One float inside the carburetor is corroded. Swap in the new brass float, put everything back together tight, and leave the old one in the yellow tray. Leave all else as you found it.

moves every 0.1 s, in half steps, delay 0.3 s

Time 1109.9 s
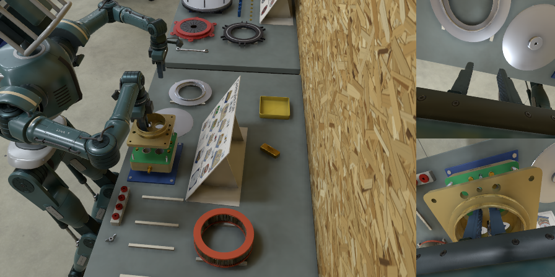C543 R441759536507600500514499599014e424712463 L449766629502600504490504401043e389713679

R500480500
R500488500
R500492500
hold
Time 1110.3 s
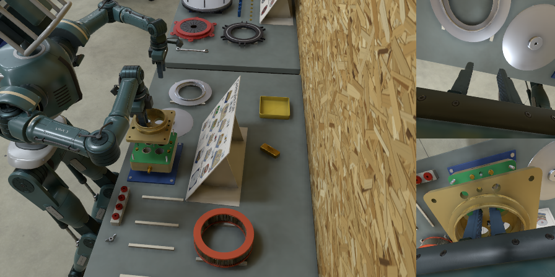C543 R441754536507600500514499599014e424709463 L449766629502600504490504401043e389713679

hold
R500492502
R500490502
R500484500
R500480500
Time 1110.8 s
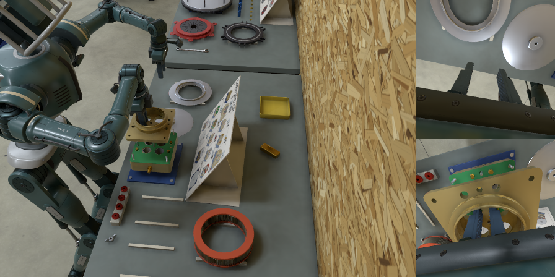C543 R441753536507600500514499599014e424708463 L449766629502600504490504401043e389713679

R500478500
R500476500
R500476500e500476500
R500476500e498470498 Le498498500
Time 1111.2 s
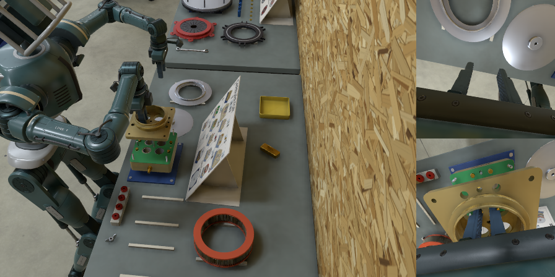C543 R441750536507600500514499599014e424707464 L449766629502600504490504401043e389713679

R498478500e498470498
R498480500e498476498
R502482500
R500488500
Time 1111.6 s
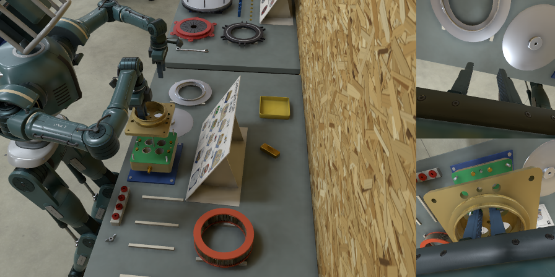C543 R441746536507600500514499599014e424703464 L449766629502600504490504401043e389712679

hold
hold
hold
R499494492 Le500512500
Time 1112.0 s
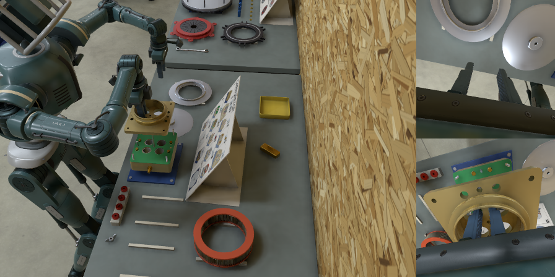C543 R441744536507600500514499599014e424700464 L449766629502600504490504401043e389713679

R498494482
R499494468
R498492454
R496494440
R498494434
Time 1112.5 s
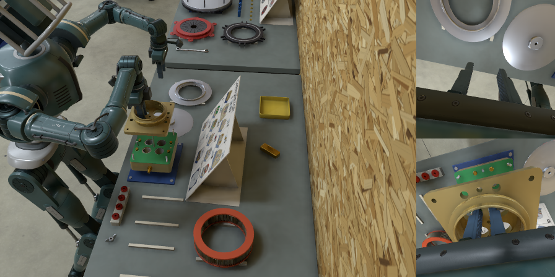C543 R441744534507600500514499599014e423701462 L449766629502600504490504401043e389715679

R498492434
R497490432
R497494432
R499500430
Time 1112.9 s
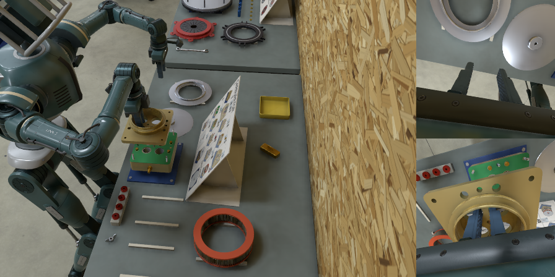C543 R441744522507600501514498599014e417702451 L449766629502600504490504401043e389714679

R501506428
R503510423
R503516421
R505520421
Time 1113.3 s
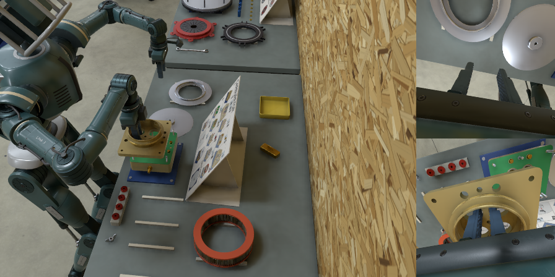C543 R440744507507600501514498599014e408704439 L449766629502600504490504401043e389714679

R505522421
R506522421
R506520419
R505520421
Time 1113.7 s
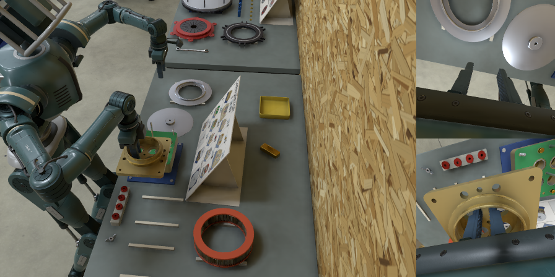C543 R441748489507600501514498599014e395707428 L449766629502600504490504401043e389714679

R502520419
R501520422
R503520421
R505522421
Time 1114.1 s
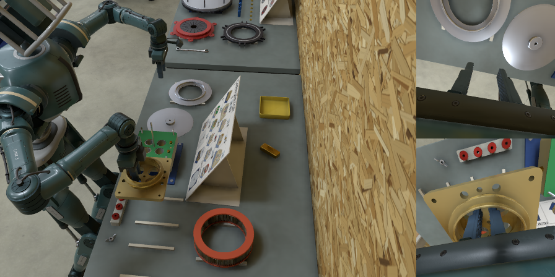C543 R443755471507600501514498599014e383710421 L449766629502600504490504401043e389714679

R505524423
R503528427
R504534435
R504540441
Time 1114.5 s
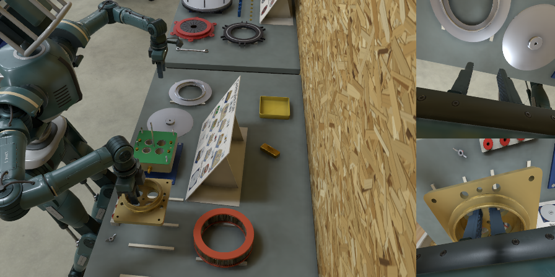C543 R443761453507600501514498599014e372711417 L449766629502600504490504401043e389714679

R507544447
R505546451
R504546457
R503544464
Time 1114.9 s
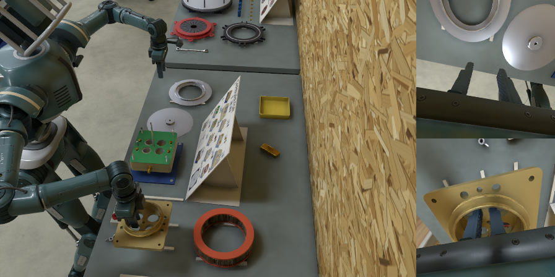C543 R444770438506600501514498599014e367712416 L449766629502600504490504401043e389714679

R502540476
R501536486
R502532496
R500528502
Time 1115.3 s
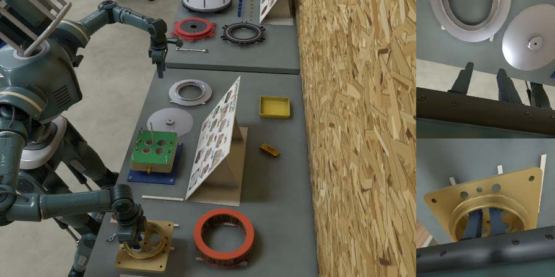C543 R445781428506600501514498599014e367714416 L449766629502600504490504401043e389714679

R498526502
R500522500
R500516500
R500510500
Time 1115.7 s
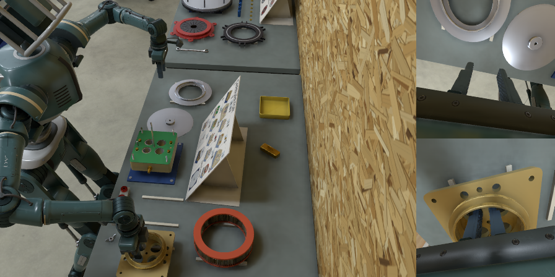C543 R445790427507600500514499599014e368716417 L449766629502600504490504401043e389714679

R500504500
R500502502
R500500502
R500500500
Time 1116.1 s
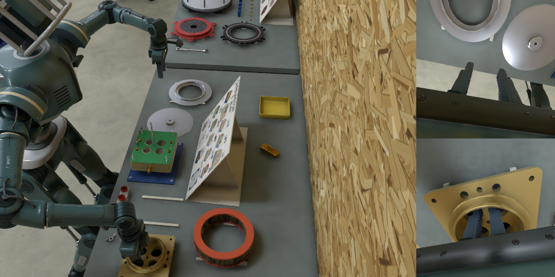C543 R445796426507600500514499599014e369718417 L449766629502600504490504401043e389714679

R500498500
hold
hold
hold
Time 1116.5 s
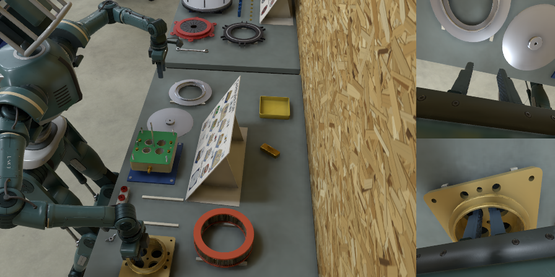C543 R446797426507600500514499599014e369718417 L449766629502600504490504401043e389714679

hold
hold
R500492502
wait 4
R500494500
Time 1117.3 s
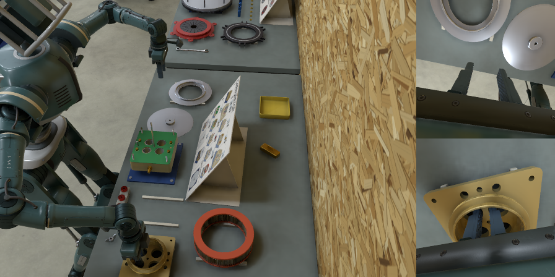C543 R445797427507600500514499599014e369718417 L449766629502600504490504401043e389714679

hold
R500496500
R500498500
Re504494500
R500496500
R500496500
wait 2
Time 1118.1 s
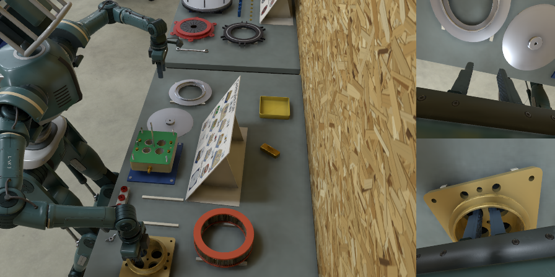C543 R445798427507600500514499599014e370718417 L449766629502600504490504401043e389714679

R500496502
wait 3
R500500500500500500518
hold
R500498500
hold
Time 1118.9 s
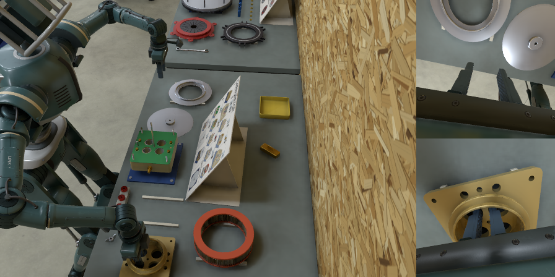C543 R445798427506600501514499599014e370718417 L449766629502600504490504401043e389714679

hold
hold
hold
R500502500
R498504500
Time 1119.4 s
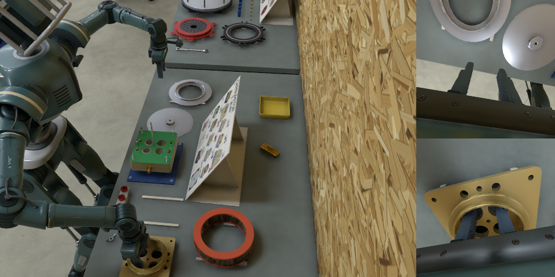C543 R446798427506600500514499599032e370718417 L449766629502600504490504401043e389714679

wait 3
R500498498
R500496498
R500490500
R500488502
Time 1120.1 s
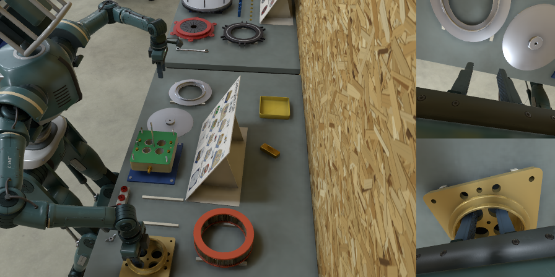C543 R445798427506600500514499599032e370718417 L449766629502600504490504401043e389714679

R502486500
R502482500
R500478500
R498476500
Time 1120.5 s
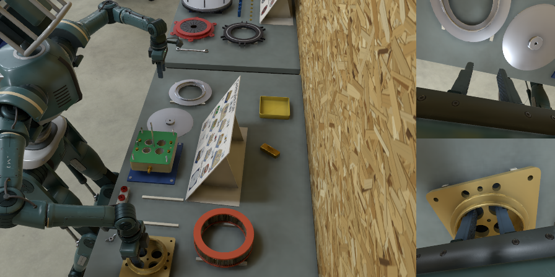C543 R445797427506600500514499599032e369718417 L449766629502600504490504401043e389714679

R500472500
R500466500
R499462508
R498462520
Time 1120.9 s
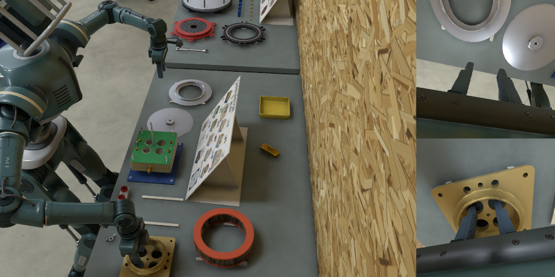C543 R445792427506600500514499599032e368717417 L449766629502600504490504401043e389714679

R496466539
R491472553
R488476567
R489478577
